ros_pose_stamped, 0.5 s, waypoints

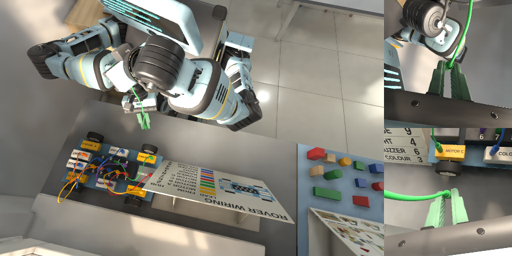R 471 13 859, 42 26 -87, 45 -89 -5, 12. L 458 -17 1155, -24 -73 -65, 95 -32 2, 12. Base. Camera 713 252 1565, -38 -9 -92, -34 94 5
right_pose: {position: {x: 0.4713, y: 0.0130, z: 0.8593}, orientation: {x: -0.942, y: -0.216, z: -0.242, w: 0.083}}
right_gripper: {position: 0.0118}
left_pose: {position: {x: 0.4582, y: -0.0171, z: 1.1549}, orientation: {x: 0.740, y: 0.525, z: -0.337, w: 0.251}}
left_gripper: {position: 0.0116}
base: {forward: 0.0000, left: 0.0000, turn_left: 0.000}

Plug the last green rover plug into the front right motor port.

right_pose: {position: {x: 0.5084, y: -0.0442, z: 0.8953}, orientation: {x: -0.947, y: -0.177, z: -0.259, w: 0.064}}
right_gripper: {position: 0.0000}
left_pose: {position: {x: 0.4741, y: 0.0534, z: 1.1385}, orientation: {x: 0.812, y: 0.475, z: -0.252, w: 0.228}}
left_gripper: {position: 0.0000}
base: {forward: 0.0000, left: 0.0001, turn_left: 0.000}
